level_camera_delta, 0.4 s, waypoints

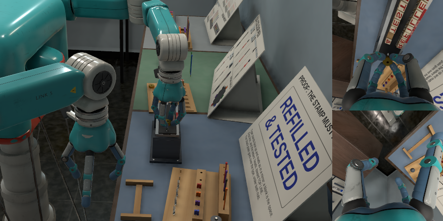R -119 498 619, 0 100 0, 100 0 0, 57, tips 0 -35 123, 96 0 109, 0 35 123, -95 0 110. L 30 554 929, 0 100 0, 40 0 92, 17, tips 0 15 123, 15 0 123, 0 -15 123, -15 0 122. Base. Camera 678, 2 49 87, 100 -5 0

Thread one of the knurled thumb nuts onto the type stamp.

R500500500500500500501t500500500i500500500m500500500r498500498 L500504501500495500485t500491496i487500494m500513493r512500494 B500500500
